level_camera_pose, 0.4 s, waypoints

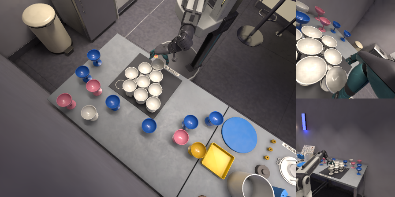R 110 827 569, -1 100 -3, -93 0 37, 93, tips 15 -10 122, 24 104 119, 6 105 123, -8 32 79, -18 32 71. Base. Camera 981, 5 94 34, 100 -5 0
R528707392499600497407500537093t500500500i500500500m500500500r500500500l500500500 B500500500

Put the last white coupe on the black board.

Ri500500501l500500501 B525518500
